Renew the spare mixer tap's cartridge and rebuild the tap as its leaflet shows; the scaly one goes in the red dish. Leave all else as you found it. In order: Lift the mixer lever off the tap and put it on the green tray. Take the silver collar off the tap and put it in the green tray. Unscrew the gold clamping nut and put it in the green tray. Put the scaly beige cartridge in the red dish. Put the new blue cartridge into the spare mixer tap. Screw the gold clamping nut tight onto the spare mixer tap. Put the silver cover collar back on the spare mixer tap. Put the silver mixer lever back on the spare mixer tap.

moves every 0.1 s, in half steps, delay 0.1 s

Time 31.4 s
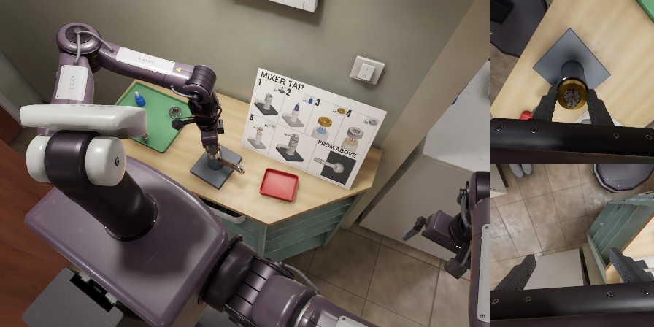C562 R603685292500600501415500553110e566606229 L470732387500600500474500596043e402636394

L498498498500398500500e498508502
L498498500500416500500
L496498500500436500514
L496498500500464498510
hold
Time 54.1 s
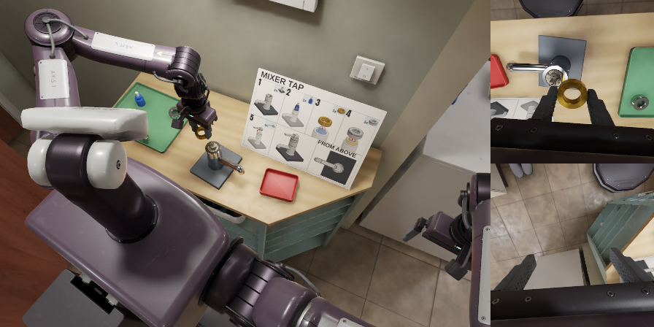C562 R604686292500600501415499553110e566607229 L461719393501600500414501552043e391625389

L425548552502510500500
L426552550502512500500
L426554550502510502500
L427552552502510500500
L427552552500510500500e469536488
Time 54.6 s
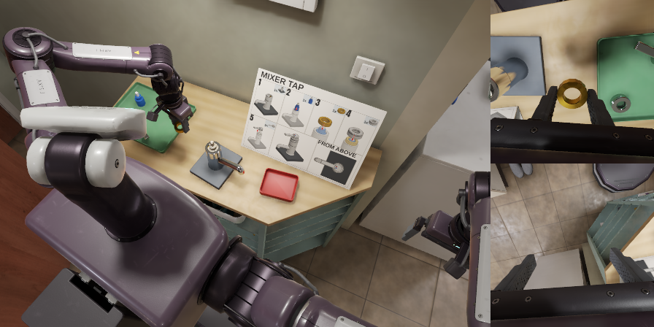C562 R603685292500600501415500553110e566607229 L439733408500600500420500560043e376633385

L426552550500510500500e477540489
L428552550502510500500e482532491
L432550546502510500500e490526495
L449554531500508500500
L469556516
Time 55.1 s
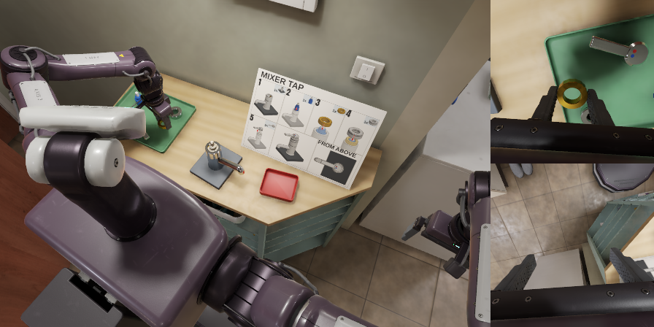C562 R603685292500600501415500553110e566607229 L420748422501600500427501568043e369641381

L486552507
L498544502
L502532498
L500520498502500500517
L498510498
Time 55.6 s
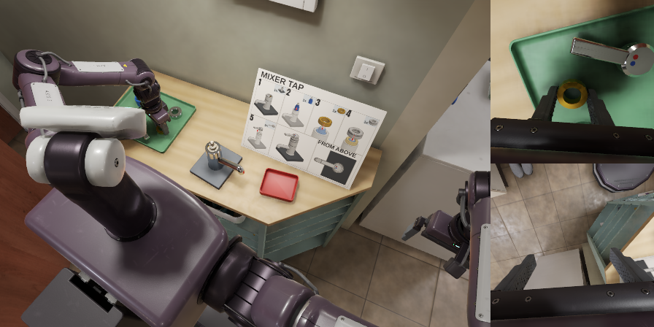C562 R603685292500600501415500553110e566607229 L416762424500600499428501569043e373646384

hold
hold
hold
hold
hold
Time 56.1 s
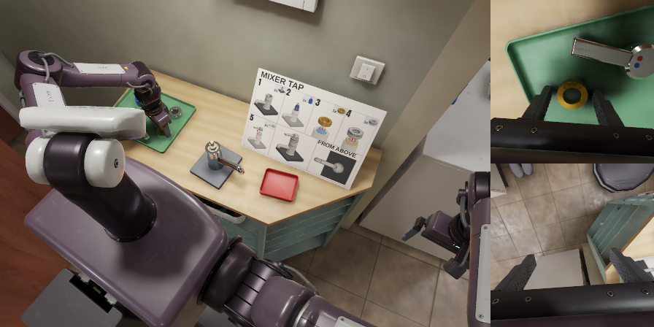C562 R603685292500600501415500553110e566607229 L416763424500600500428500569060e374647384

hold
hold
L500498498
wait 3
L500476498
L504452496
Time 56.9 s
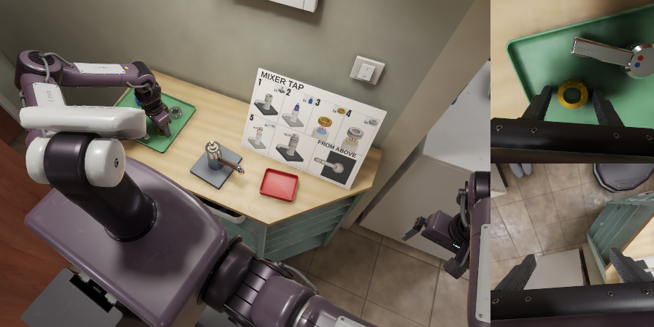C562 R603685292500600501415500553110e566607229 L416763424500600500428500569060e374647384

L510442492500502500500
L519442481500510500495
Re502498506 L537444470500530500500e502478502
L552446461498548500490
L564442455498554500500
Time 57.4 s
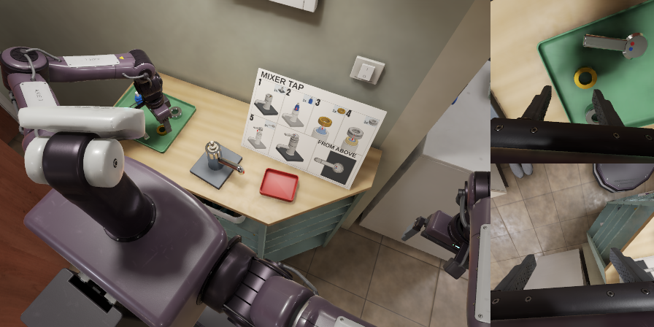C562 R603685292500600501415500553110e566607229 L423747419500600500440500580053e370642381

L567442449500554500496
L569442448500554500500
L567442449500554500496e535472518
L568440451500554500500
L568442451498552500496
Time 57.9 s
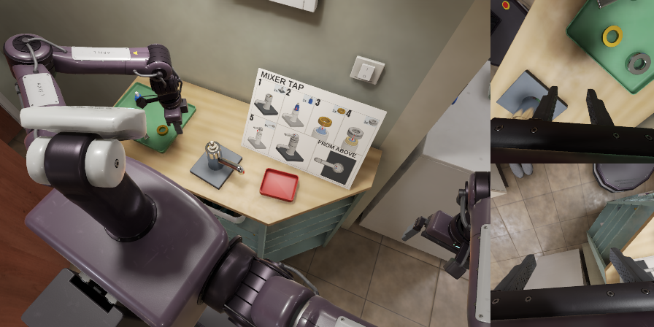C562 R603685292500600501415500553110e566607229 L442731406500600500489500599042e375636385

L569446448498552500500
L569456446500552500496e563462519
L573476444500550500500e575466520
L573492444500548500500e581478518
L558500455498538500500
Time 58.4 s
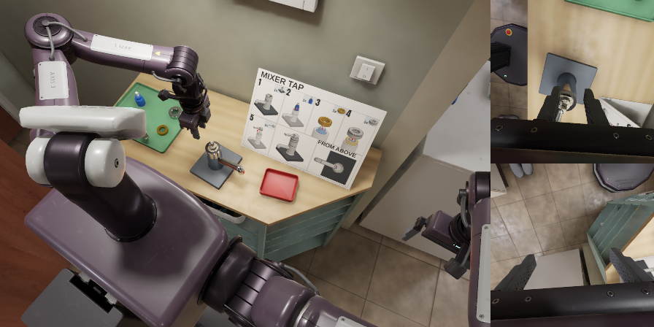C562 R603685292500600501415500553110e566607229 L463720392500600500538500593034e391627390

L539500470498526498500
L517500485500514498500
L500500496500504500503
hold
hold
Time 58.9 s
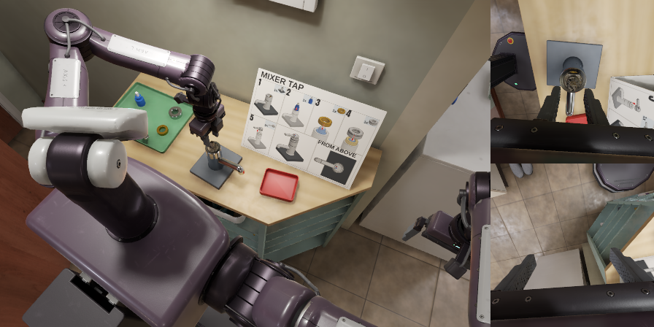C562 R603685292500600501415500553110e566607229 L471721387499600499553501585034e402625392

L498500498
L500500498500500498495
hold
L496498500500500500500
L496498500500500500505
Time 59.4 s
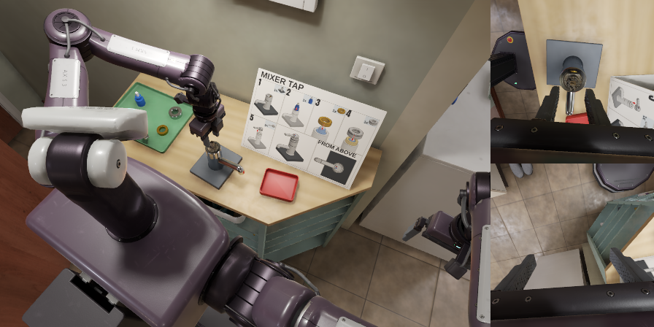C562 R604685292500600501415500553110e566607229 L471721386500600499553501585037e401626392

hold
L496500498
hold
L496508500
L496522500
L496532500
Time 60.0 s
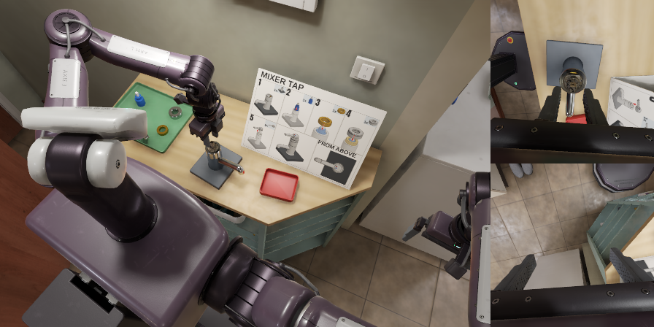C562 R604685292500600501415500553110e566607229 L471722387500600499553501585032e401626392

L498530500
L498520500
hold
L496500498
L496498498500500500468
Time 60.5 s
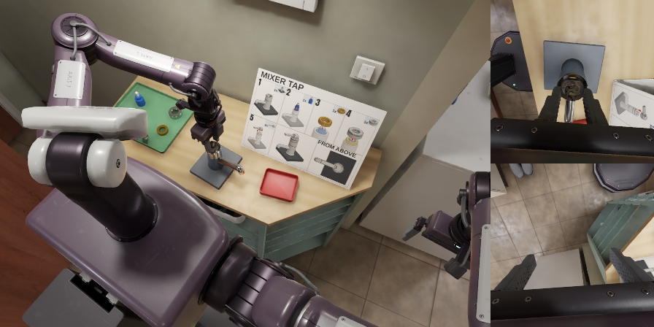C562 R604685292500600501415500553110e566607229 L471728387500600499553501585032e403629393

hold
hold
hold
hold
hold
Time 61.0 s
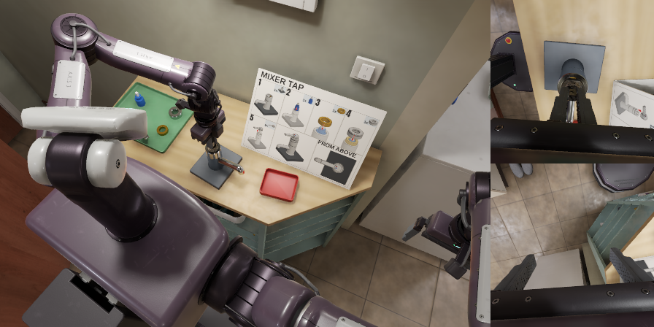C562 R604685292500600501415500553110e566607229 L470728387500600499553501585009e403629393

hold
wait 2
L498476498
L498452498
L500438500e496464492
L506436498e507446488
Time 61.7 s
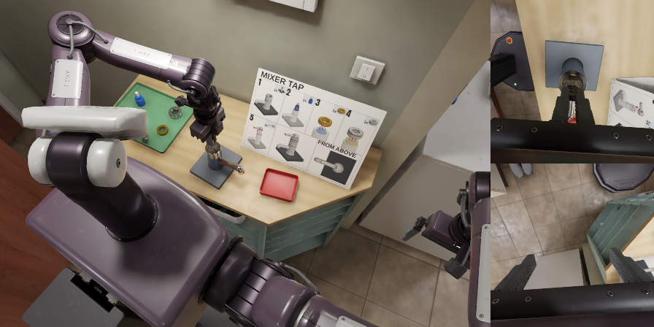C562 R604685292500600501415500553110e566607229 L471723387500600499553501585009e402627392

L527450487e532454490
L551472477500498500500
L573496472
L589514469500498500500
L592522465500496500500
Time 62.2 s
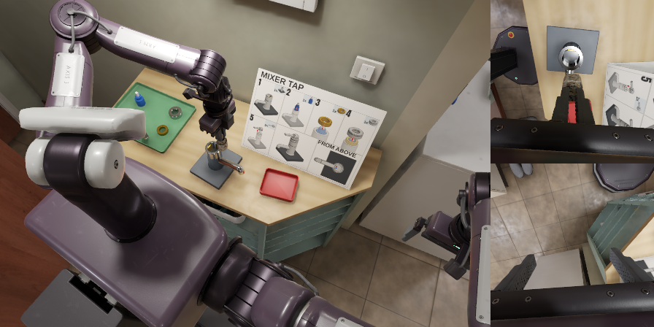C562 R603685292500600501415500553110e566607229 L482712383500600499552501585009e412618391

L590524461e603514485
L586530464502498498500e597518479
L582536466502496498500e593528475
L578546466e587536472
L575554470500498498500e582542468
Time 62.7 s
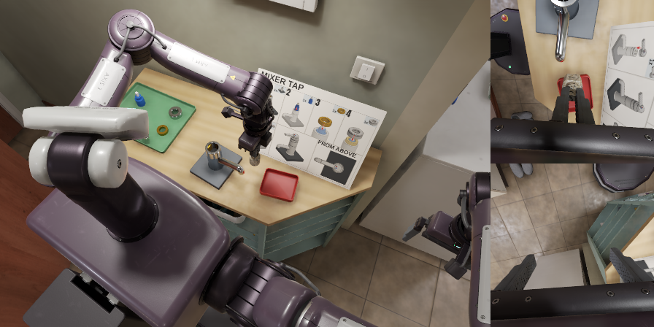C562 R604685292500600501415500553110e566607229 L508721373499600500550501587009e440624387

L569562472500498498500e576546464
L563566475500498498500
L543564482
L524560491
L506554498
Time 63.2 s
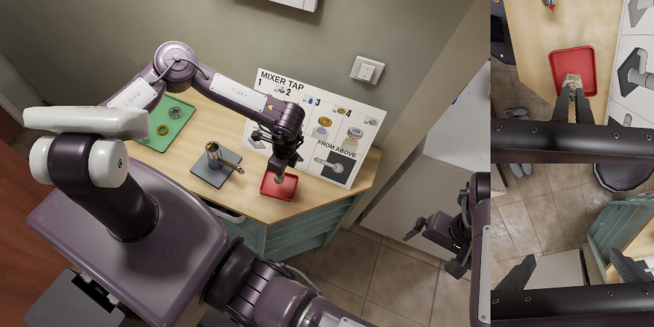C562 R604686292500600501415500553110e566607229 L526738366499600499548501588009e460636377

L498546500
L496534500
L496522498500498500523
hold
L498502500
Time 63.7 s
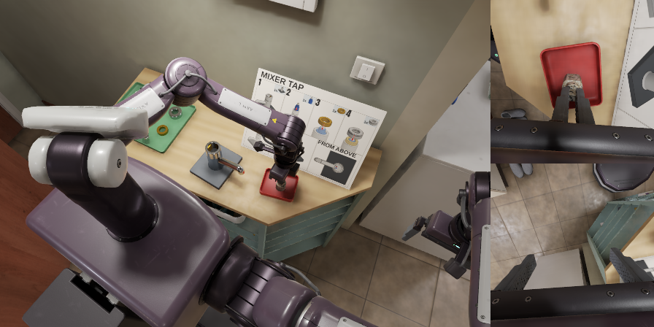C562 R603685292500600501415500553110e566606229 L528750366500600499548501588009e463644375

L498498500
hold
hold
hold
hold
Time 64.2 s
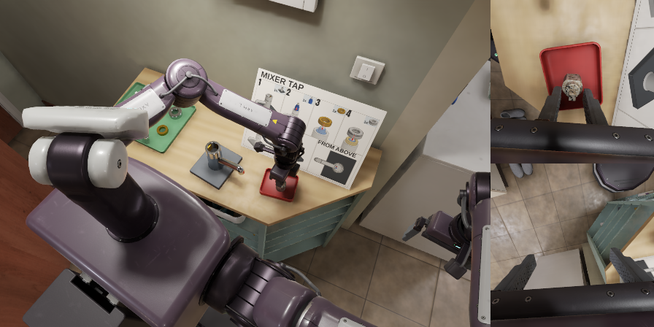C562 R604685292500600501415500553110e566607229 L528750366500600499547501588032e463644375

hold
hold
L494500500
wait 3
L496474498
L494452500
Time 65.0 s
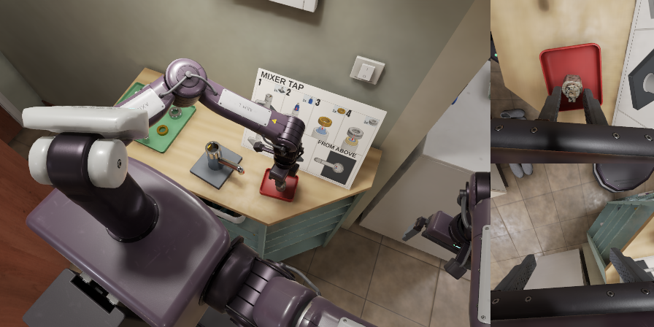C562 R604685292500600501415500553110e566607229 L528750366500600499547501588032e463644375

L482444507
L467446518
L446456535
L424468550
L415476556
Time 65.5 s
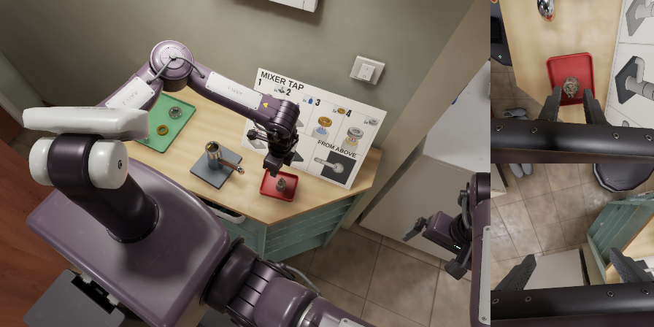C562 R604685292500600501415500553110e566607229 L521737370500600500547501588032e454636382

L415478558500498500500
L415480556e423478528
L413482554e421476522
L413484554e419484518
L413486556500498500500e421486512
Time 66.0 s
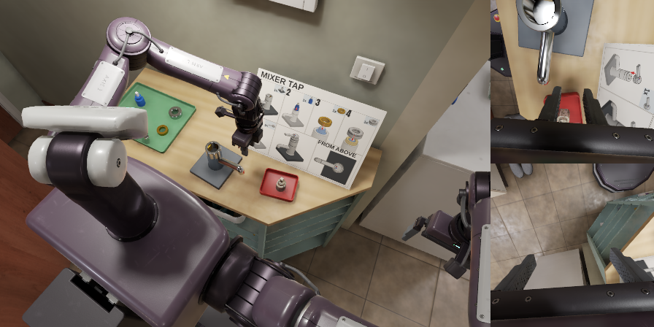C562 R603685292500600501415500553110e566607229 L497731386500600499547500589032e430629391

L413490556
L411494557
L411500557
L413504554
L413508556500498500500e442502493
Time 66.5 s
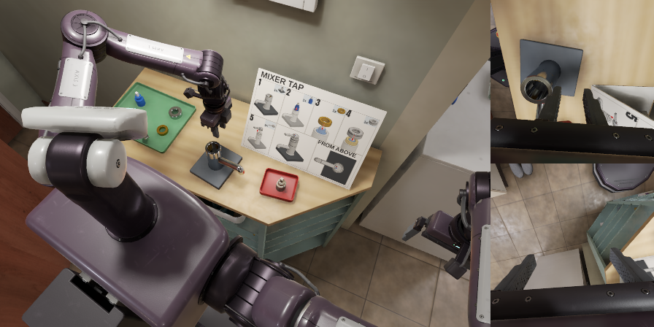C562 R603685292500600501415500553110e566607229 L473729402500600499546500589032e406627393

L413512558
L415512558e443520491
L413514556e445524489
L413514556500498502500
L415512556
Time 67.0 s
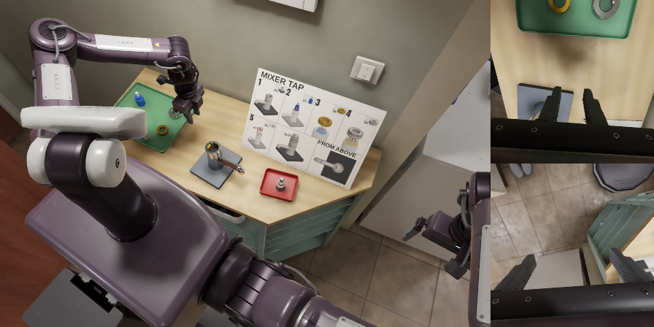C562 R603685292500600501415500553110e566607229 L449733418500600499545501589032e388631390

L415512556502498500500e461522488
L415512554
L415512554
L415512556e486520495
L415514556500498500500
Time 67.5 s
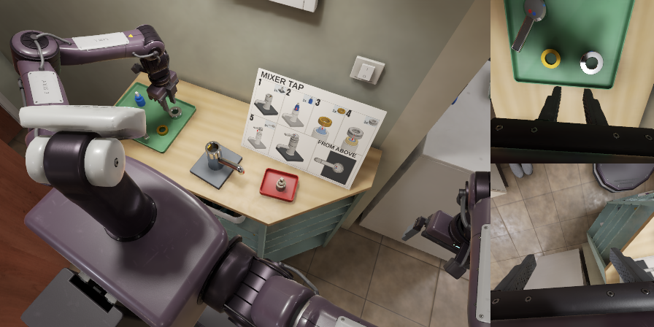C562 R603685292500600501415500553110e566607229 L426736434500600499544501590032e378635386

L413514554
L415514556
L417514556
L419512554502498500500
L422512548
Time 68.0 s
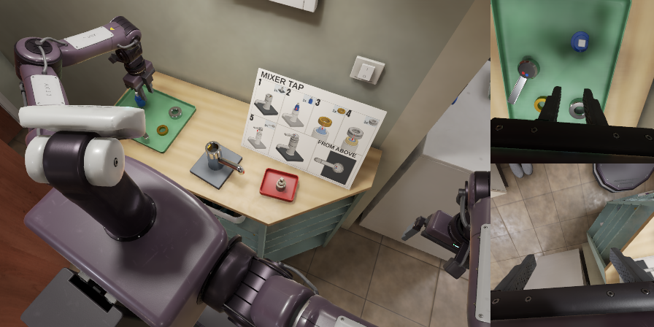C562 R603685292500600501415500553110e566607229 L402741450500600499543501590032e378640386

L440508537e533530516
L459504526e533530512
L479502511
L494500500
hold
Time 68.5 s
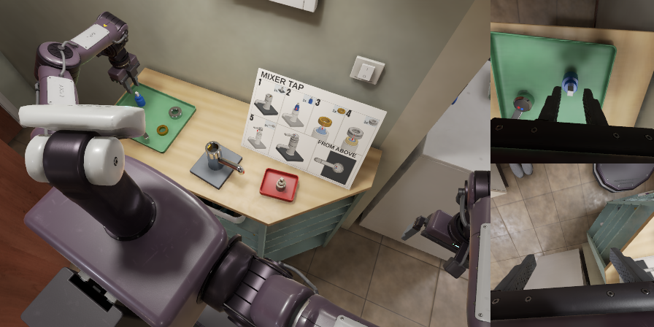C562 R603685292500600501415500553110e566607229 L387743460501600499542500591032e384646389

hold
hold
hold
L502498496
hold
L502498496
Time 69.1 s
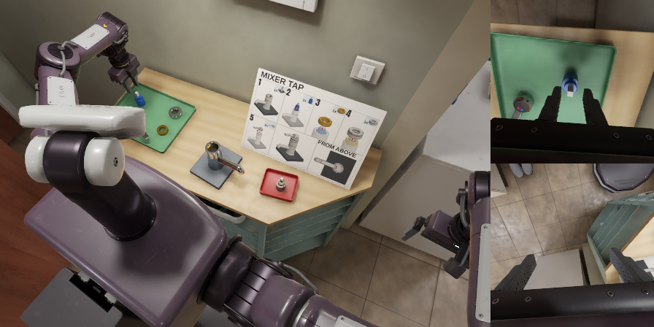C562 R603685292500600501415500553110e566607229 L387744459500600499542500591032e384645389

hold
hold
hold
L503512490
L507526486500502500500
L505530490
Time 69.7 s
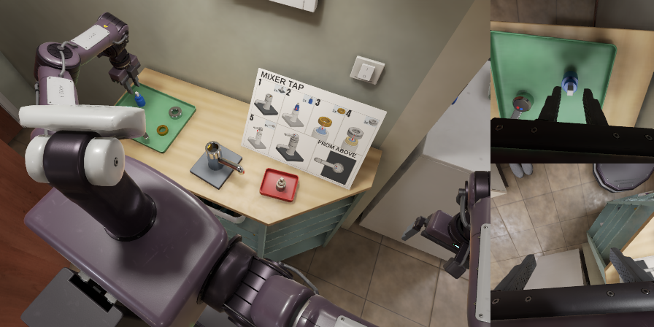C562 R603685292500600501415500553110e566607229 L388746458500600499543501591032e384647389

L504526494
L500516496
hold
hold
L500496496500500500468
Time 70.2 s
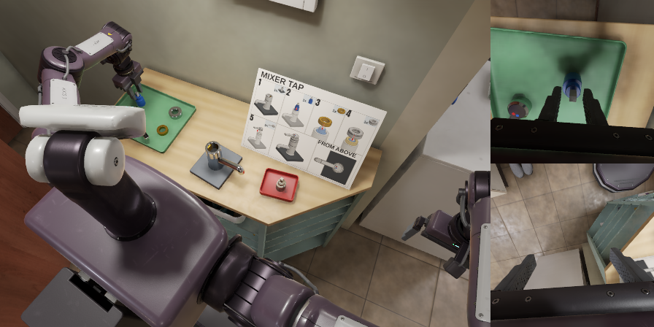C562 R603685292500600501415500553110e566607229 L389751458500600499543501590032e385649389

hold
hold
hold
hold
hold
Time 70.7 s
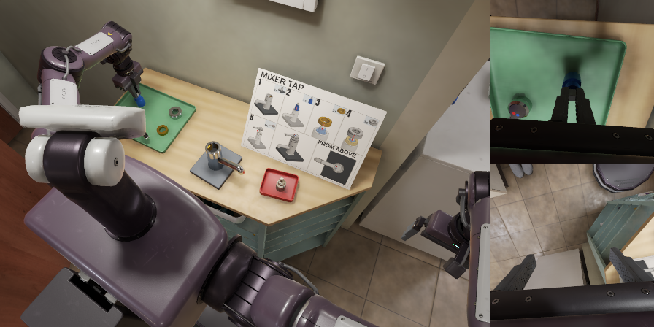C562 R603685292500600501415500553110e566607229 L389751458500600499543501590009e385649389

hold
hold
L500474496
L502452494
L513442485500498500500
L527446473500492500500
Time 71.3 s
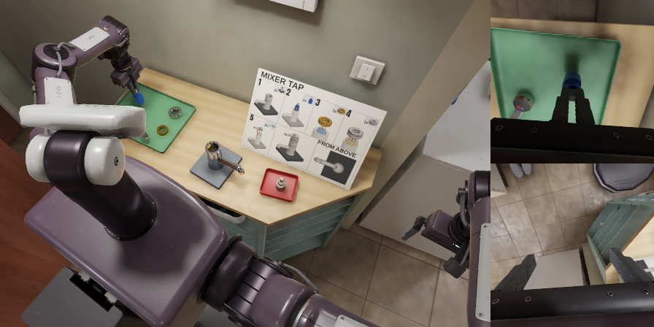C562 R603685292500600500415500553110e566607229 L389744457500600499543500590009e382646388

L544458456500478500500
L559468443500462500500
L571474434500458500500
L575476432498460500500
L577476430498460500500
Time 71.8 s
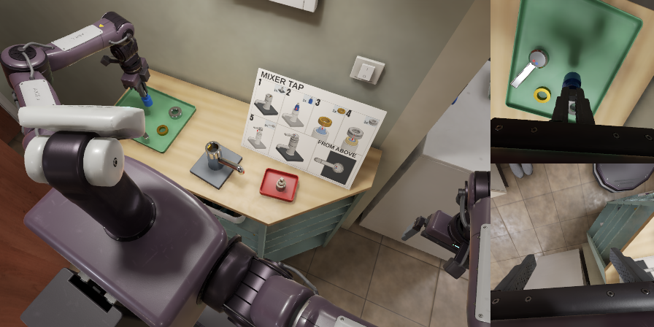C562 R603685292500600501415500553110e566607229 L404734443500600500516500599009e371641382

L579476430500460500500e496492498
L577476430500460498500e502490500
L577474430498460498500e512486507
L575476430498460500500e521482513
L575476430498460500500e529474517
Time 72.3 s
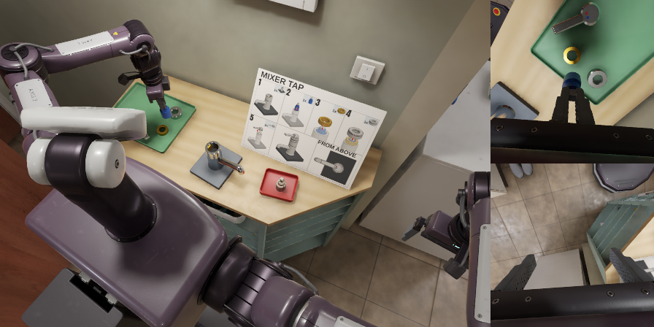C562 R603685292500600501415500553110e566607229 L426727425500600500477500597009e369639381

L575476430498460500500e533472518
L577476430500460500500e539472520
L577476430500460498500e551472521
L577476430500458498500e555470521
L575474430498458500500e563464521
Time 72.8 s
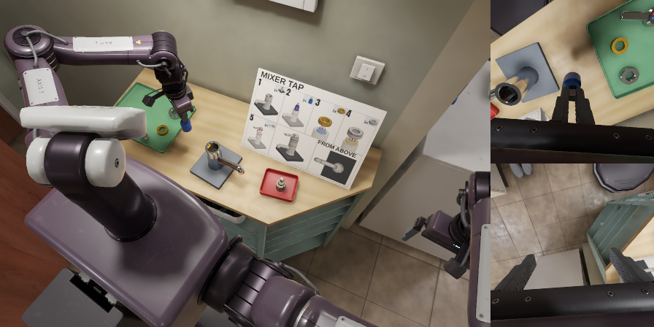C562 R603685292500600501415500553110e566607229 L448721406500600500442500582009e379631386

L575474432498460500500e569464519
L573476434500462498500e569474515
L565482439500464498500e563488513
L542498458500474500500e553496509
L521512477498486500500
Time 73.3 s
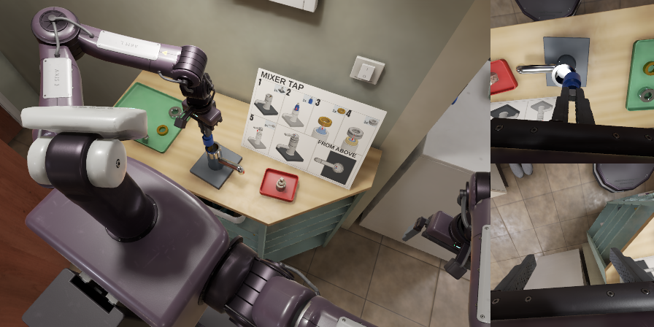C562 R604686292500600501415500553110e566607229 L468716388500600500417500556009e397624391

L508510492
hold
hold
hold
hold
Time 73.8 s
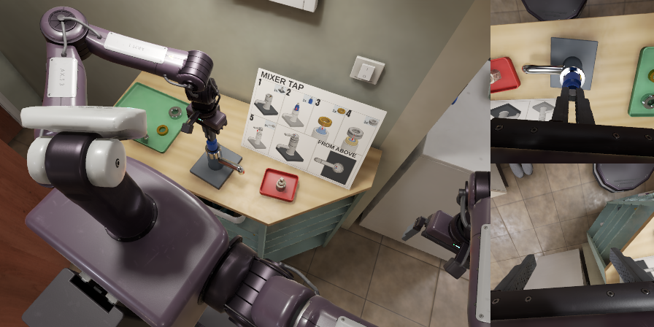C562 R603685292500600501415500553110e566607229 L470717387500600499415500553009e401624391

hold
L496500500
L494500500
L494500500
hold
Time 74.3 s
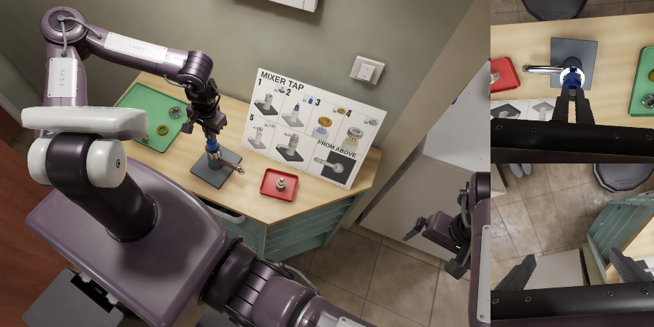C562 R604685292500600501415500553110e566607229 L470718387500600499415500553009e400624391

hold
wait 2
L498502498
L498504498
L498508498
L498510500
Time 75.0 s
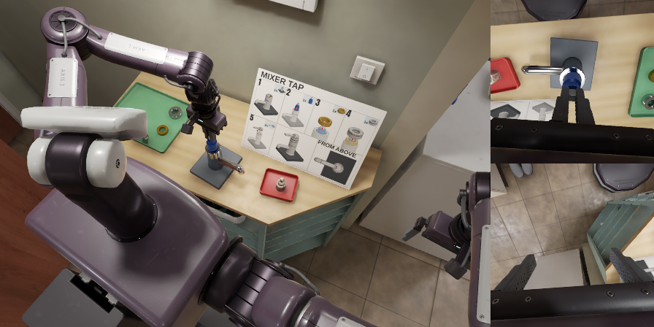C562 R604685292500600501415500553110e566607229 L470718387500600499415500553009e401625392

L498510500
L496510498
L496510498
L496510498
L498510498
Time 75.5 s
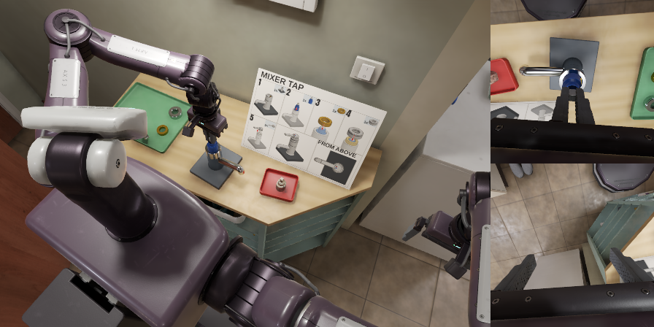C562 R604685292500600501415500553110e566607229 L470721387500600499415500553009e401626392

L498510500
L498508500
L496508498
L496510498
L496510498
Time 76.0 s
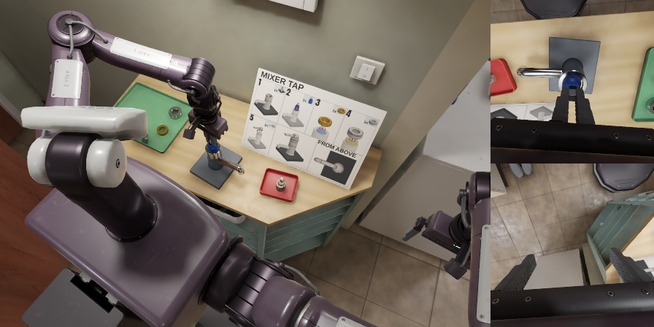C562 R604685292500600501415500553110e566607229 L470724387500600499415500553009e402628392

L496510500
L496510500
L498510498
L498510498
L496510500
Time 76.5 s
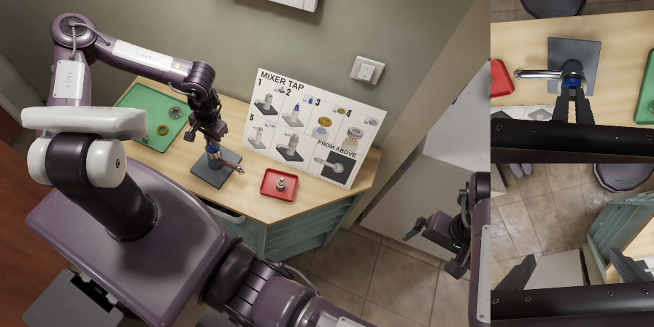C562 R604685292500600501415500553110e566607229 L470728387500600499415500553009e402629393

L496512500
L498500500
hold
hold
hold
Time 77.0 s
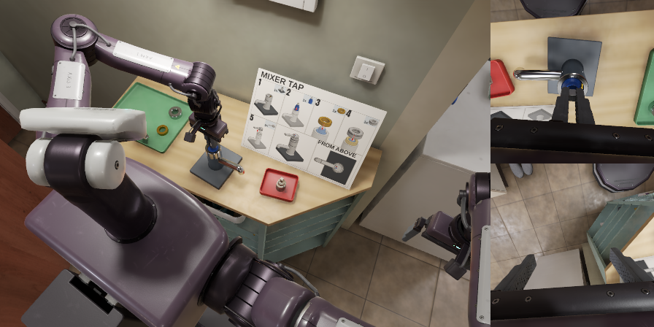C562 R604686292500600501415500553110e566607229 L470728387500600499415500553009e403630393

L496500498
hold
L496500498500500500523
hold
hold
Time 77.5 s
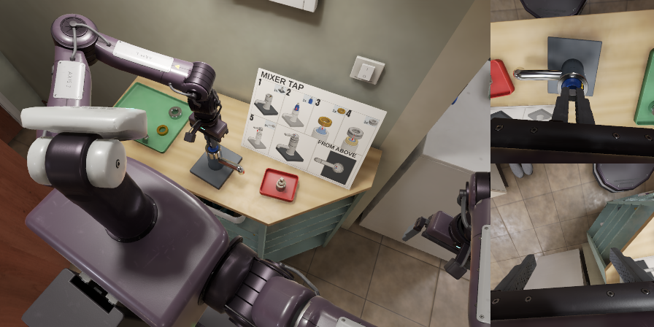C562 R604685292500600501415500553110e566607229 L470728387500600500415500553009e402630393

hold
hold
hold
L498494500
L496476500
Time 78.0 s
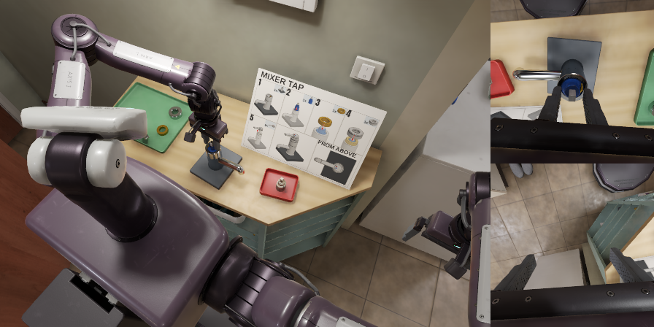C562 R603685292500600501415500553110e566607229 L470728387500600499415500553032e402630393

L492458502
L477458513
L459468524500500500506
L440492539
L426518550500498500511e435508485
